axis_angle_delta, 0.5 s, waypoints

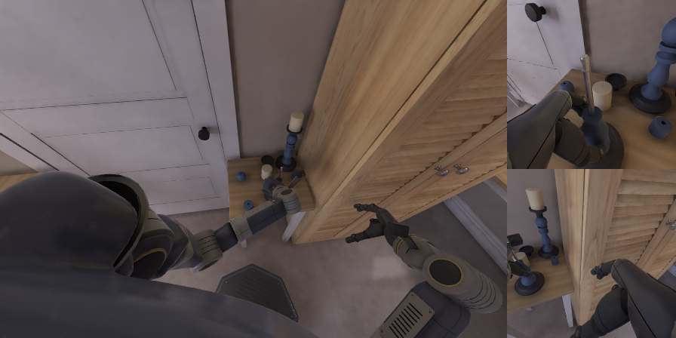R 382 -189 983, 9 49 -87, 98 -18 0, 96, tips 15 -12 123, 23 106 124, 6 106 125, -10 40 66, -22 39 60. L 520 84 813, 48 -17 -86, -31 -95 1, 44, tips 16 -16 124, 25 -74 126, 6 -75 125, -10 -43 56, -22 -42 50. Base. Camera 101 28 1495, 55 23 -80, 39 -92 0

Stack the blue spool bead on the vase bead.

right position: 0.0 0.0 0.0; thumb: 0.0 0.0 0.0; index: 0.0 0.0 0.0; ring: 0.0 0.0 0.0; little: 0.0 0.0 0.0
left position: 0.0 0.0 0.1; gripper: 6.5; thumb: -0.1 1.0 0.0; index: -0.1 -1.2 0.0; middle: 0.0 -1.1 0.0; ring: 0.0 0.2 0.7; little: 0.0 0.2 0.4
base: 0.0 0.0 0.0
